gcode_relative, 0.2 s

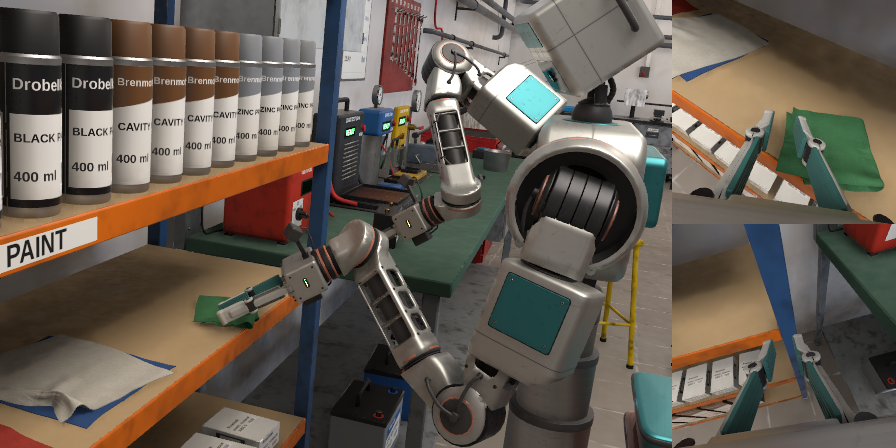R 483 -111 996, 81 -7 -59, -9 -100 0, 26. L 605 292 955, 79 36 -50, 41 -91 0, 30. Camera 71 1442 1424, 28 -93 -23, -95 -31 9

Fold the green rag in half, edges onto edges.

T2 G91 G1 X7.2 Y-15.2 Z5.2 A0.2 B0.0 C1.9 S32.7
